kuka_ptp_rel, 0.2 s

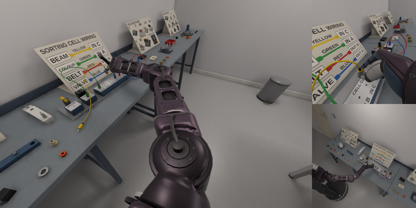R joints 78 68 -82 59 44 -35 116, 619 -590 130, 79 10 -61, 12 -99 0, 3, tips 13 28 105, 14 48 106, 5 38 53, -9 36 47, -19 35 43. Torso joints 568. Base. Head -68 44. Camera 82 -80 492, 27 -66 -70, -93 -38 0

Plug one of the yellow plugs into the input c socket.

PTP_REL {A1 -3.89, A2 -1.14, A3 0.43, A4 -1.81, A5 -3.03, A6 3.00, A7 4.18}
GRIP(0.0)
SET_thumb({thumb_x 0.0, thumb_y -4.1, thumb_z 1.5})
SET_index({index_x -0.6, index_y 3.0, index_z 1.5})
